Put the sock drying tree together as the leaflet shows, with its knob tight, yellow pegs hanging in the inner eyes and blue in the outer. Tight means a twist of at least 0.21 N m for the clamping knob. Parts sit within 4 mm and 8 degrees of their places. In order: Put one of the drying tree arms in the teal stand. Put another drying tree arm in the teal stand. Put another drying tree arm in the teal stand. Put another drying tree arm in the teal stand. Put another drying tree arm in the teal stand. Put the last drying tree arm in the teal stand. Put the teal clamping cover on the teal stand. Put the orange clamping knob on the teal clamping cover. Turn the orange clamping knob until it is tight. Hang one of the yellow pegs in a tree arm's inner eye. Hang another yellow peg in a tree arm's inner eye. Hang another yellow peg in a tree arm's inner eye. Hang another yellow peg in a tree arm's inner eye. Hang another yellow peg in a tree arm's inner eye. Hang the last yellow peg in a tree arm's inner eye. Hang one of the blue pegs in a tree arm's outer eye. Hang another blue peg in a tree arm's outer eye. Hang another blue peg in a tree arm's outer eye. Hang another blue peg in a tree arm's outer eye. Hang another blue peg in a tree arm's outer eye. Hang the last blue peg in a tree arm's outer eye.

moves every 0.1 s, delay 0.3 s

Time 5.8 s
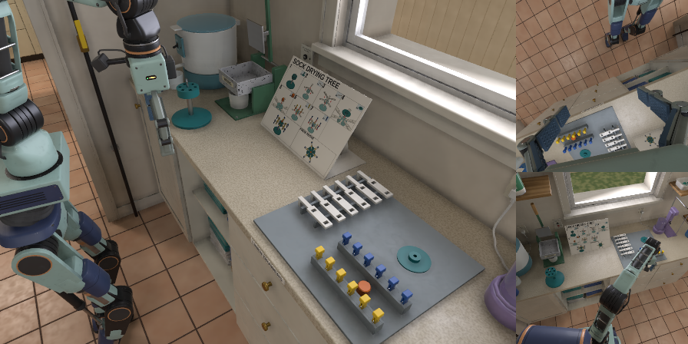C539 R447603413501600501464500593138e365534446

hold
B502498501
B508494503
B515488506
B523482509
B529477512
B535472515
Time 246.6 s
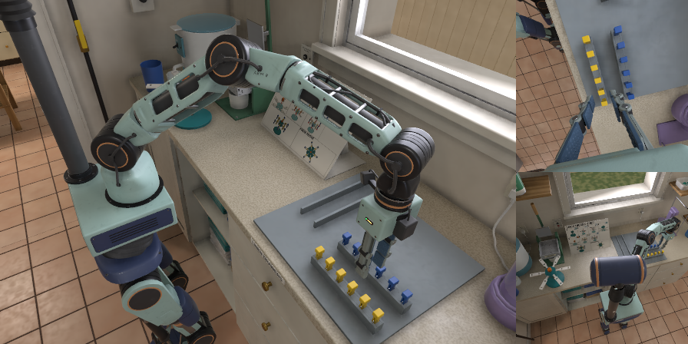C539 R558652363500600500587499550036e489567415

R504522496
R502515499
R500509500
R500505500
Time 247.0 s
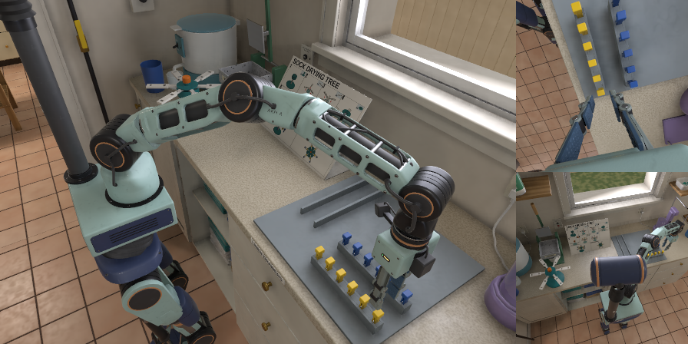C539 R563663353501600500587499550036e494580406

R501503500
hold
hold
hold
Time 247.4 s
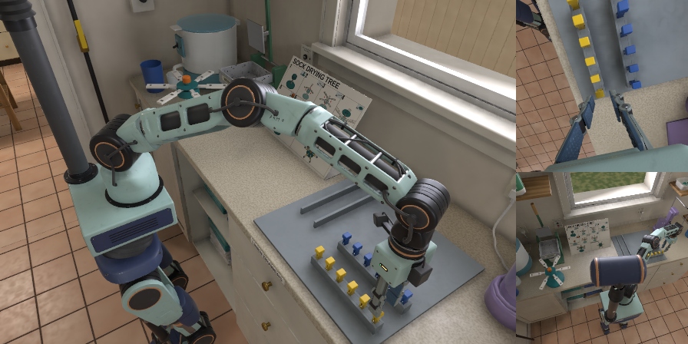C539 R564668352501600500587499550036e495581405

hold
R499503500
R497507499
R497509499
R498509499
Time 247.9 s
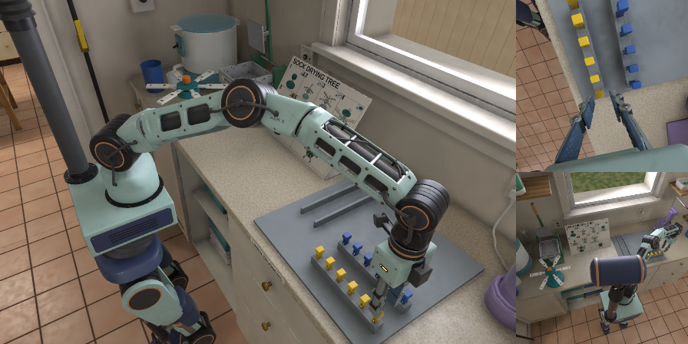C539 R564668352501600500587499550036e495581405

R498509500
R499508500
R500507500
R500505499
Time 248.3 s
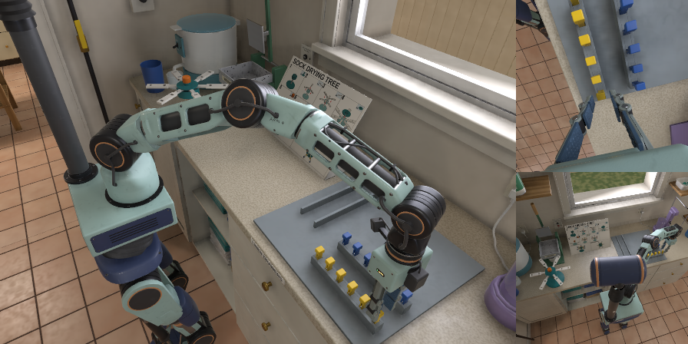C539 R563672352501600500587499550036e496582405

R500503500
hold
R500501500500500501500
hold
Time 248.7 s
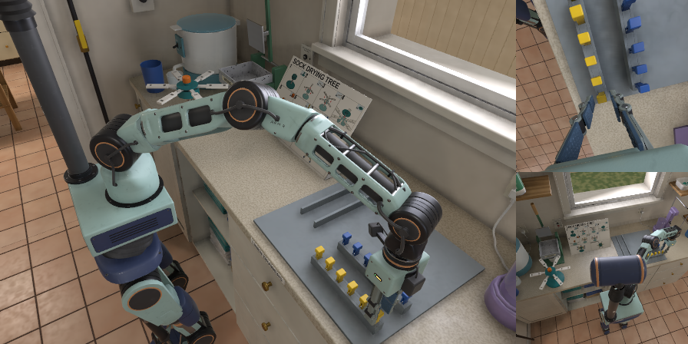C539 R563675352501600500587499550036e496583405

hold
hold
R500499500500500500464
R500498499
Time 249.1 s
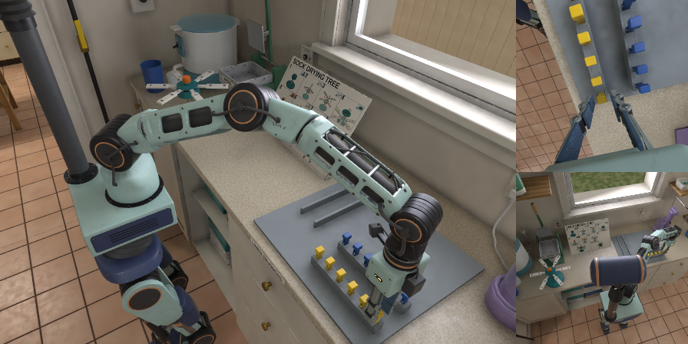C539 R563675352500600500587500550036e496583405

hold
hold
hold
hold
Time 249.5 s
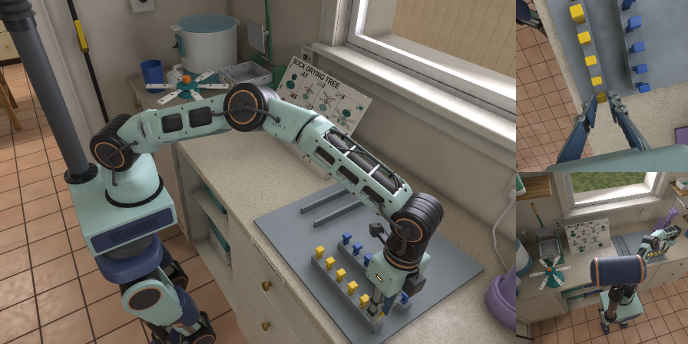C539 R563675352500600500587500550020e496583405

hold
R499495500
R499490500
R500485500
R500481500
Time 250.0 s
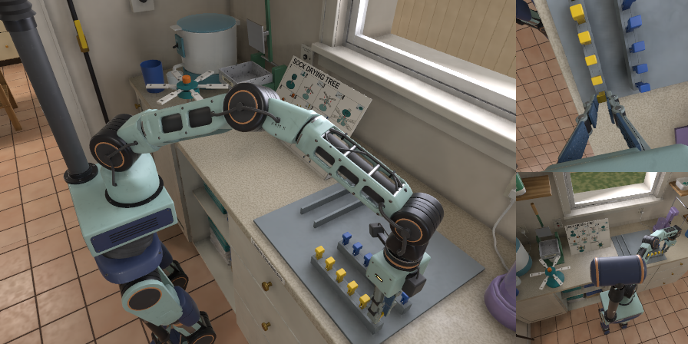C539 R562675352500600500587500550019e496583405

R500476500
R500472500
R500469500
R500464501
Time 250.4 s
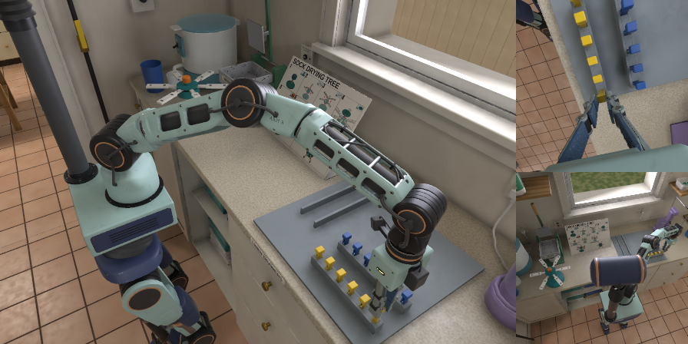C539 R562669352501600500587500550019e495581405

R498460505e495488505
R495458510e493484510
R490464519
R484472528
